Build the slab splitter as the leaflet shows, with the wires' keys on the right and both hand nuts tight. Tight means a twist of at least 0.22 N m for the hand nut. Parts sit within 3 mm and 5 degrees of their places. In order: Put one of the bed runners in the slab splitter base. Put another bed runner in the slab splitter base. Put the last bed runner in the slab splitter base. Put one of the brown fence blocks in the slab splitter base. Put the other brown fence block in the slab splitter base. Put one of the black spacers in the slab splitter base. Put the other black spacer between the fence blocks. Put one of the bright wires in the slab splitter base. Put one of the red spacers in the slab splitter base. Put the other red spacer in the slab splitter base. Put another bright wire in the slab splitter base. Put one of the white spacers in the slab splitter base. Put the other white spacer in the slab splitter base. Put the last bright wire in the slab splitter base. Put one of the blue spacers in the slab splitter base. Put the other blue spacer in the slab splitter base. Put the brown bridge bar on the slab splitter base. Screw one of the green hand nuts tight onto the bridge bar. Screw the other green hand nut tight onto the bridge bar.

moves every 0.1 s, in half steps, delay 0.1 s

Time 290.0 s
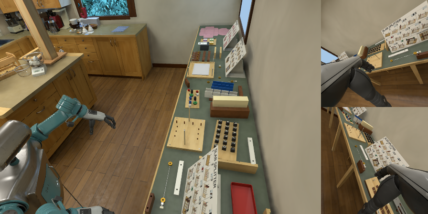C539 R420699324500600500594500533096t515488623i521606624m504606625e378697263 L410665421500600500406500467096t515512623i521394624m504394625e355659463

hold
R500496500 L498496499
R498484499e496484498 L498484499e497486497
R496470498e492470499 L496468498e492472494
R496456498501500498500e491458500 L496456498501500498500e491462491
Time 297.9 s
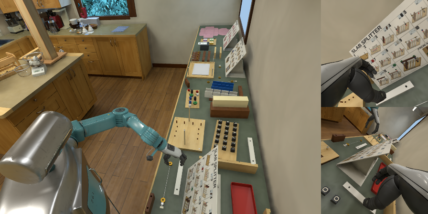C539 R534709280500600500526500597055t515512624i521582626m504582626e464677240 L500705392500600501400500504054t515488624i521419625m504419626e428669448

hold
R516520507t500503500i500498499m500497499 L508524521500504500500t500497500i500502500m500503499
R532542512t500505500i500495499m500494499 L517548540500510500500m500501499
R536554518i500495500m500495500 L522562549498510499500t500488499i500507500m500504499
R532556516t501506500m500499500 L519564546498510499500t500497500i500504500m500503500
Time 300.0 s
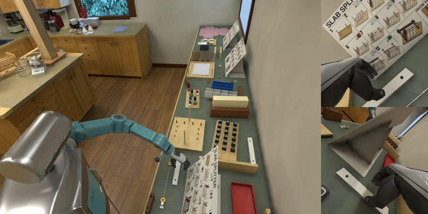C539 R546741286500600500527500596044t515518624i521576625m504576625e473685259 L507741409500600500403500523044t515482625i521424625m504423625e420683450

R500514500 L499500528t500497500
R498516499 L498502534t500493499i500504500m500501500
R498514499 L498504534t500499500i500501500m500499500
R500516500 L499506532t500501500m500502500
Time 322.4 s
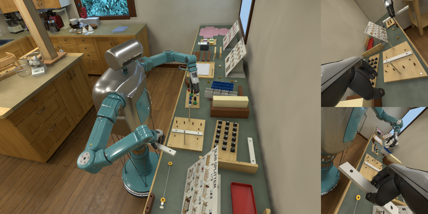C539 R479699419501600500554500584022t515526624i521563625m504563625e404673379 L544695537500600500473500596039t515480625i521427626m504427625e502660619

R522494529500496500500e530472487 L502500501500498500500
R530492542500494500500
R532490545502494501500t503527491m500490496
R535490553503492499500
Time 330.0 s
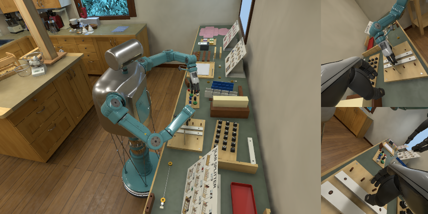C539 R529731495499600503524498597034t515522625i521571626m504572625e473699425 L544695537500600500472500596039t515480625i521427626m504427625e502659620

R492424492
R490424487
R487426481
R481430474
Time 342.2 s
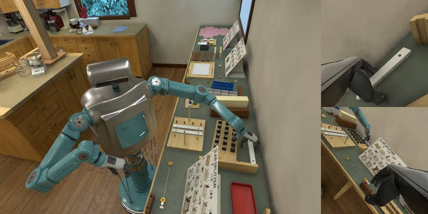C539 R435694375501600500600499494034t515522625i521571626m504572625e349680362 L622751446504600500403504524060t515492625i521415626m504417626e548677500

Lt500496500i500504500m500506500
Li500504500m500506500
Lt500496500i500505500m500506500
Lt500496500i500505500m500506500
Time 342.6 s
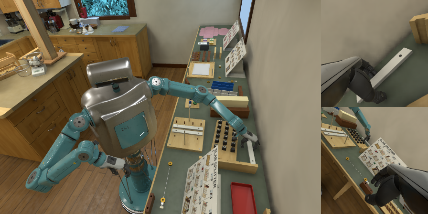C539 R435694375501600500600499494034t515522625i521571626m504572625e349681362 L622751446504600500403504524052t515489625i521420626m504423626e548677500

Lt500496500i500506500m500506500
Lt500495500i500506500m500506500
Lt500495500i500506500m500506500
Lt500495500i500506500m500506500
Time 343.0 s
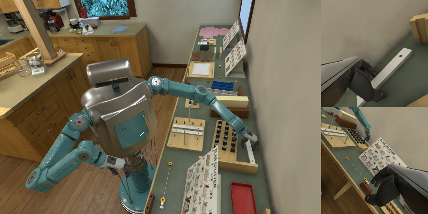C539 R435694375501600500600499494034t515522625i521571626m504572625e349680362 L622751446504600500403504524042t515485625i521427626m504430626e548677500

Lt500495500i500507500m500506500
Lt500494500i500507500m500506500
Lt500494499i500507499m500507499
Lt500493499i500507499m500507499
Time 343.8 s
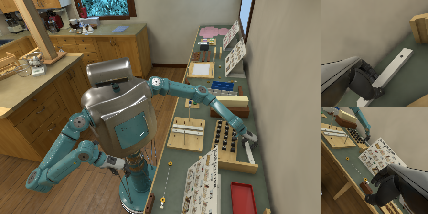C539 R435694375501600500600499494034t515522625i521571626m504572625e349681362 L622751446504600500403504524024t515478624i521438625m504440625e548677500

hold
Lt502471491i499519493m501511495
Lt502472491
hold
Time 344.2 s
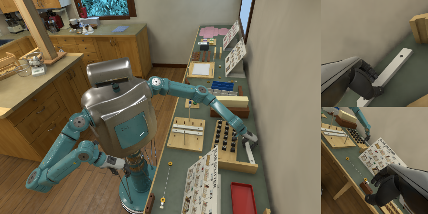C539 R435694375501600500600499494034t515522625i521571626m504572625e349680362 L622751446504600500403504524022t515476624i521438625m504440625e548677500

hold
hold
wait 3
R508504497t500499500i500502500m500501500 L496480505
R515508491500502500500t500498500m500502500 L491458509
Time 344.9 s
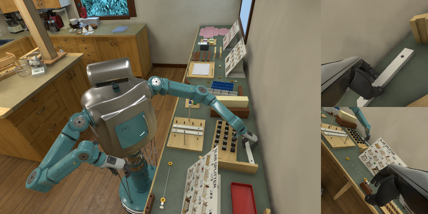C539 R435695375501600500600499494034t515522625i521571626m504572625e349680362 L622751446504600500403504524022t515476624i521439625m505440625e548677500

R517510490500504500500 L487448514
R517510492 L483450514500502500500
R518510493500502500500 L480452515500508500500
R519510491500502500500 L476454515500516500500
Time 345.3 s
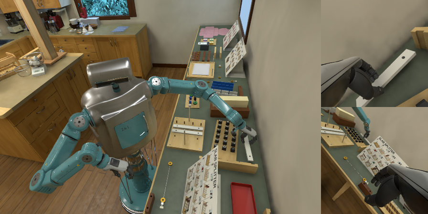C539 R439697373501600500600499492038t515520625i521573626m504574625e352683361 L619740449504600500403504525022t515477624i521439625m505440625e549672509

R517510490500504500500 L473458516500524500500e495464550
R516510489 L470460519499532502500
R516510489498502499500 L467464520499536502500
R517510492498502499500 L464470521499536502500
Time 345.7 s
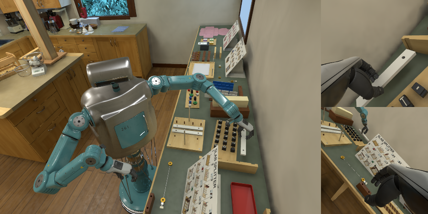C539 R443699371501600500600499490038t515520625i521573626m504574625e356685361 L613731453504600499410504543022t515477624i521439625m505440625e548665519

R519510491500504500500 L461474520500536500500
R519512491 L459476519500536500500
R517512492500502500500 L457480518499536502500
R515512491500504500500 L455482517499536502500
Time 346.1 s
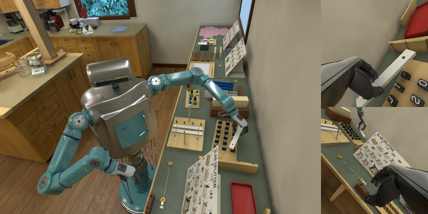C539 R447701369500600500599500488038t515520625i521573626m504574625e359687361 L605726457504600498425505565022t515477624i521439625m505440625e545659530

R517512492 L454486519499536502500
R517512492498502499500 L452490520499536502500
R515512491498502499500 L452492518500536500500t504471491i499518493
R514512493500504500500 L453492516500536500500
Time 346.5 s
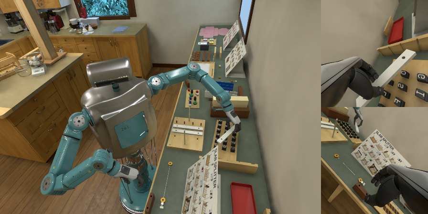C539 R450704367501600500599499486038t515520625i521573626m504574625e362688361 L595723461503600497445505583022t515477624i521439625m505440625e541654538

R515512491 L451496516499536502500
R517514492500502500500 L450500515499538502500
R517514492500502500500 L450500515499538502500
R515516491500504500500 L450500515500536500500
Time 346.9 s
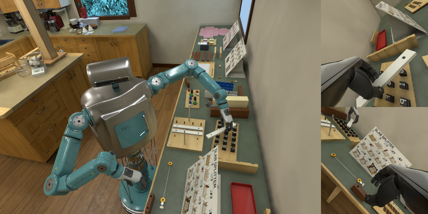C539 R454707366500600500599500484038t515520625i521573626m504574625e365690361 L584722464502600495469505595022t515477625i522439625m505440625e538650542

R515516491 L449502510500536500500
R514516493498502499500 L450502508500536500500
R514516493498502499500 L450504508499536502500
R514516493500504500500 L450506508499536502500
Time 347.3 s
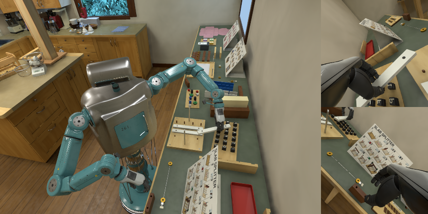C539 R457710364501600500598499482038t515520625i521573626m504574625e367692362 L573723466501600495495505600022t515477625i522439625m505440625e535648545

R512516492 L451508507500536500500
R512516492500502500500 L449508506500536500500
R512518492500504500500 L448508508500536500500
R511518496 L448506508502534501500
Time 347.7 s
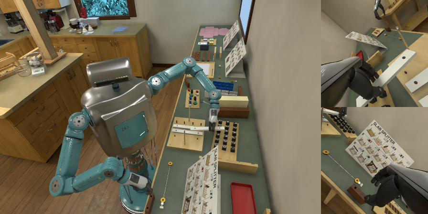C539 R459714362500600500598500480038t515520625i521573626m504574625e369694362 L563724468500600494521506598022t515477625i522439625m505440625e534648546

R511518496498502499500 L449508506502524501500
R511520496498502499500 L449510506500512500500
R509520495500504500500 L451510507
R506520496 L452510505
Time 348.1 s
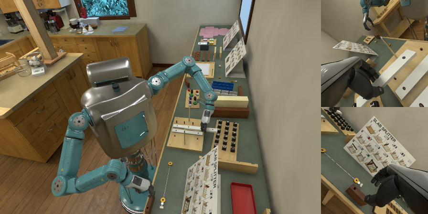C539 R462718361500600500598499478038t515520625i521573626m504574625e370695363 L552726469499600495535505593022t515477625i522439625m505440625e533647548

R506520496500502500500 L450512504501500503500
R508520497500502500500 L449514501
R508520497500504500500 L449516501t505471490m499511496
R505522498 L448518503
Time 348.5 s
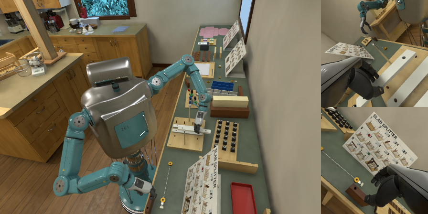C539 R463722361500600500597500476038t515520625i521573626m504574625e371697365 L541729470499600495535505593022t515477625i522439625m505440625e531645550

R503522497500502500500 L451522502
R503522497500502500500 L454528499
R503522497498504499500 L463536499
R501520498 L471538500
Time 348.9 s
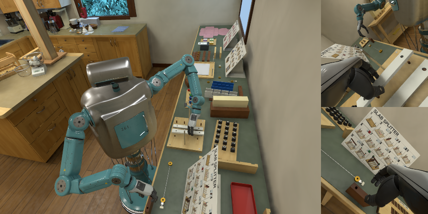C539 R464727360500600500597500474038t515520625i521573626m504574625e371699366 L531735470499600495535505593021t517477624i522439626m503441626e531644549

R500512500 L482526501
R500504500 Lt502471491
hold
hold
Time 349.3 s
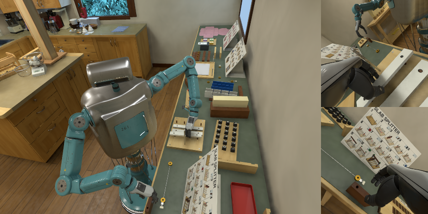C539 R464729360500600499596499473038t515520625i521573626m504574625e371700367 L528739470498600495535505593021t517477625i522439625m503441626e533646548

hold
hold
L502500501t501471490
hold
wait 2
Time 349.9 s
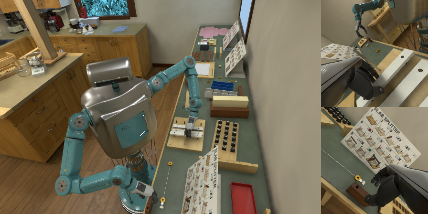C539 R464729360500600499596499473038t515520625i521573626m504574625e371700367 L528739470498600495535505593021t516477624i522439625m503441626e533646548

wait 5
L503504499
L503510497499500502500
L504514495497500503500
L506512496497500503500
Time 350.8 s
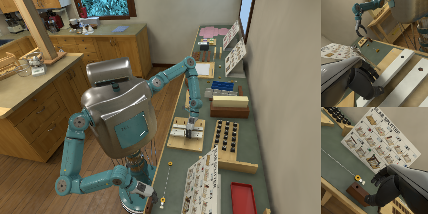C539 R464729360500600499596499473038t515520625i521573626m504574625e371700367 L529740470497600494535506593021t516477624i522439625m503441626e534647547

L503506499
hold
L500500500
Lt501471490i498519492m501511495
hold
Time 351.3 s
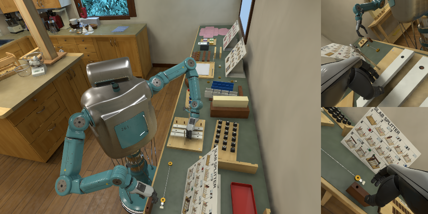C539 R464729360500600499596499473038t515520625i521573626m504574625e371700367 L529742470497600493535508593021t516477624i522439625m503441626e534648547

hold
hold
hold
hold
L500500500503500499500
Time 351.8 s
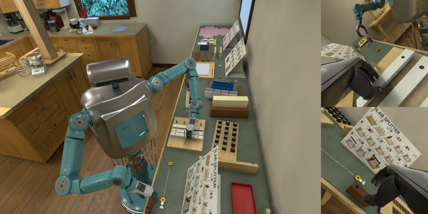C539 R464729360500600499596499473038t515520625i521573626m504574625e371700367 L529742469497600493535507593022t515477624i522439625m504441626e534648547

L498502499505500498500
L497506501504500500500
L497508501
L500508500
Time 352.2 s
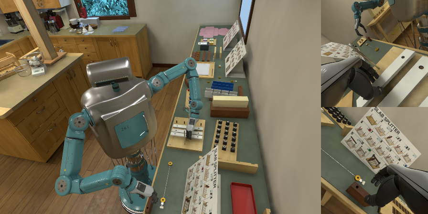C539 R464729360500600499596499473038t515520625i521573626m504574625e371700367 L529742470497600496535505593022t515477624i522439625m504441626e535648546

L502508501
L502508501
L500508500
hold
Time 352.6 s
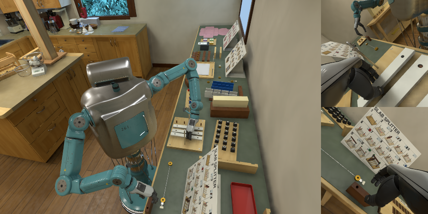C539 R464729360501600499596499473038t515520625i521573626m504574625e371700367 L529744470497600496535505593022t515477624i522439625m504441626e535649546

hold
hold
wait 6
L500502500500498500500
hold
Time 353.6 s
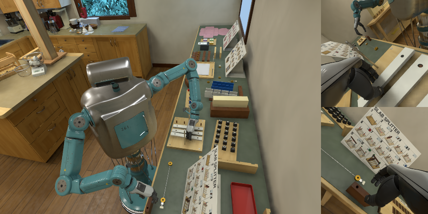C539 R464729360501600499596499473038t515520625i521573626m504574625e371700367 L529744470497600496535505594021t515477624i522440625m504441626e535650545

L499502497500498500500
L499504497500498500500
L500506500
L502506501
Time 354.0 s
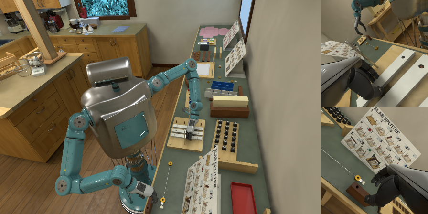C539 R464729360500600499596499473038t515520625i521573626m504574625e371700367 L529745469497600496534505594022t515477624i522440625m504441626e536650545

hold
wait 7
Lt501483496i499510497m501507497
Lt500498500i500501500m500501500
L500502500t500501500i500499500m500499500
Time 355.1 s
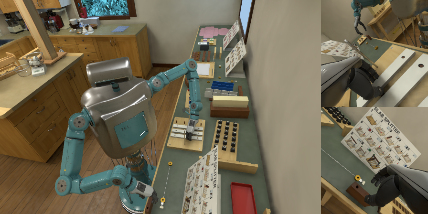C539 R464729360501600499596499473038t515520625i521573626m504574625e371700367 L529745469497600496534505594022t515477624i522439625m504441626e536650545

Lt500501500i500499500m500499500
Lt500502499i500498499m500498499
Lt500502500i500498500m500497500
Lt500505500i500492500m500491499
Lt500503500i500493500m500491499
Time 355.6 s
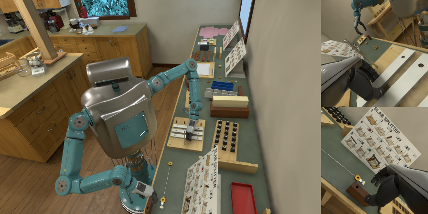C539 R464729360500600499596499473038t515520625i521573626m504574625e371700367 L529746469497600496534505594027t515480624i522436625m504438626e536650545

hold
Lt499501500m500498500
L502482501t499500500
L508446501i499500500
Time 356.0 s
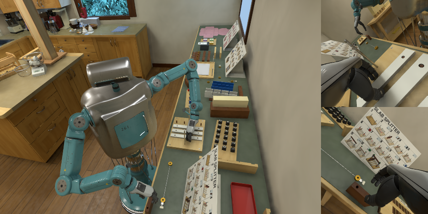C539 R464729360500600499596499473038t515520625i521573626m504574625e371700367 L529746469497600496534505594037t515481624i522429625m504429625e536650545

L514418502t500498500e468466532
L522412505t500496500
L530414507500496500500t500496500
L535418509503490499500
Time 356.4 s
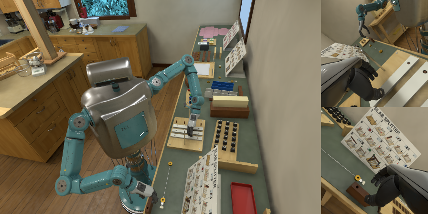C539 R464729360501600499596499473038t515520625i521573626m504574625e371700367 L532731470497600496534505594035t515480624i521429625m504430625e530644551

L542420510503486499500
L546422510503484499500
L552426512503484497500
L556430512505484498500
